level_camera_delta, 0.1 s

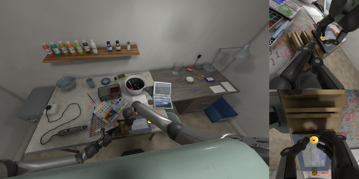R -45 840 271, 0 100 0, -20 0 98, 24, tips 0 -21 145, 23 12 145, 0 20 148, -23 13 145. L -143 813 214, 60 46 66, 79 -43 -43, 0, tips 0 -22 143, 23 -3 154, 0 -32 158, -23 -12 152. Base. Head -9 52. Camera 888, 0 78 62, 100 0 0

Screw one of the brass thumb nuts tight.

R500500500500500500514t500491499i500512501m500506499r500511501 L498504499499500501500t500485490i500494501m500518499r501486504 B500500500 E499500
